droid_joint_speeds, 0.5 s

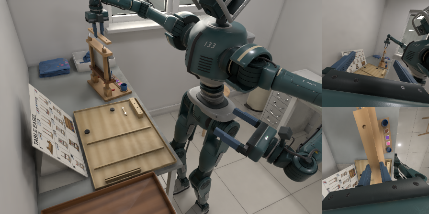R joints 117 84 -97 89 -87 110 -90, 379 -528 391, 0 1 -100, -100 -10 0, 25. L joints 87 114 -99 108 8 78 -104, 301 380 443, 34 -93 14, -94 -35 0, 110. Torso joints 498. Base. Camera 750 706 876, -43 -66 -61, -86 51 6

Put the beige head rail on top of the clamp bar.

[-0.05, -0.02, 0.01, -0.26, -0.10, -0.04, -0.28, 1.00, 0.00, 0.00, 0.00, 0.00, 0.00, 0.00, 0.00, 0.00, 0.000, 0.000, 0.000, 0.000]
